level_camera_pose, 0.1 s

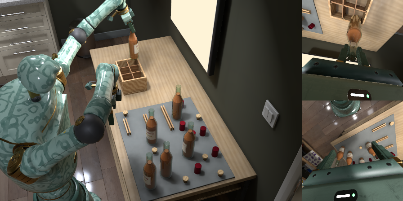R -175 980 949, 0 100 0, -2 0 100, 110. L -120 983 1613, 33 94 10, -28 0 96, 28. Base. Camera 2161, -1 69 72, 100 1 0
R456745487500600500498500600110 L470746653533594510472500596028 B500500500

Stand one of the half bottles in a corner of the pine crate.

L467749657533594510472500596000
